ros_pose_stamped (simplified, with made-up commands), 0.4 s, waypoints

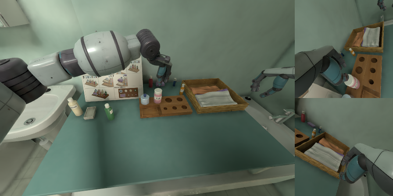R 616 -638 188, 5 0 -100, 100 0 5, 26, tips 22 35 153, 30 81 154, 6 82 155. L 761 -150 192, 1 0 -100, -71 71 -1, 26, tips 22 -35 153, 30 -82 155, 6 -82 155. Base. Head -6 41. Camera 239 -8 528, 75 -7 -66, -10 -100 0
right_pose: {position: {x: 0.6162, y: -0.6382, z: 0.1883}, orientation: {x: 0.706, y: 0.708, z: 0.018, w: 0.015}}
right_gripper: {position: 0.0264}
right_thumb: {thumb_x: 0.0216, thumb_y: 0.0346, thumb_z: 0.1529}
right_index: {index_x: 0.0297, index_y: 0.0810, index_z: 0.1543}
right_middle: {middle_x: 0.0058, middle_y: 0.0818, middle_z: 0.1547}
left_pose: {position: {x: 0.7611, y: -0.1504, z: 0.1916}, orientation: {x: -0.383, y: 0.924, z: -0.003, w: 0.003}}
left_gripper: {position: 0.0264}
left_thumb: {thumb_x: 0.0218, thumb_y: -0.0350, thumb_z: 0.1530}
left_index: {index_x: 0.0296, index_y: -0.0816, index_z: 0.1549}
left_middle: {middle_x: 0.0058, middle_y: -0.0821, middle_z: 0.1547}
base: {forward: 0.0000, left: 0.0000, turn_left: 0.000}
head: {pan: -0.099, tilt: 0.722}

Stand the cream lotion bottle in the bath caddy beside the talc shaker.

right_pose: {position: {x: 0.6168, y: -0.6379, z: 0.1883}, orientation: {x: 0.706, y: 0.708, z: 0.017, w: 0.015}}
right_gripper: {position: 0.0268}
right_thumb: {thumb_x: 0.0213, thumb_y: 0.0339, thumb_z: 0.1533}
right_index: {index_x: 0.0296, index_y: 0.0820, index_z: 0.1545}
left_pose: {position: {x: 0.7570, y: -0.0714, z: 0.1961}, orientation: {x: -0.383, y: 0.924, z: -0.004, w: 0.001}}
left_gripper: {position: 0.0427}
left_thumb: {thumb_x: 0.0216, thumb_y: -0.0262, thumb_z: 0.1536}
left_index: {index_x: 0.0295, index_y: -0.0893, index_z: 0.1544}
left_middle: {middle_x: 0.0058, middle_y: -0.0897, middle_z: 0.1546}
base: {forward: 0.0001, left: 0.0000, turn_left: 0.000}
